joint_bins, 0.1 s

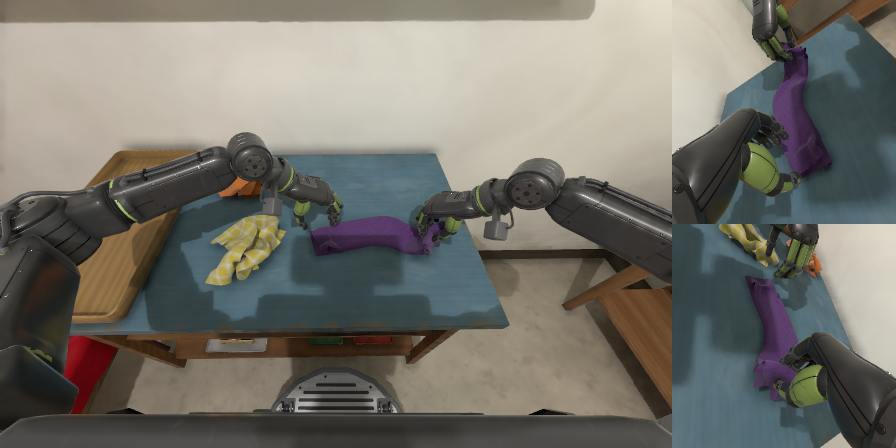R joints 61 67 -66 115 84 -58 -10, 431 -221 830, -3 -4 -100, 58 81 -4, 4, tips 16 39 123, 21 59 125, 3 59 125, -12 54 121, -28 56 109. L joints 73 37 -78 102 85 -58 -12, 462 41 840, 0 0 -100, -29 96 0, 50, tips 14 -15 124, 21 -79 126, 4 -80 125, -12 -80 122, -28 -82 109. Torso joints 332. Base. Head 0 51. Camera 98 -1 1294, 62 0 -78, 0 -100 0

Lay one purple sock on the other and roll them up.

133 120 128 123 130 118 127 0 128 128 128 128 128 128 128 128 128 128 127 128 128 127 128 128 128 128 128 128 128 128 133 128 128 128 128 128 128 128 128 128 128 128 128 128 128 128 128 128 128 128 128 128
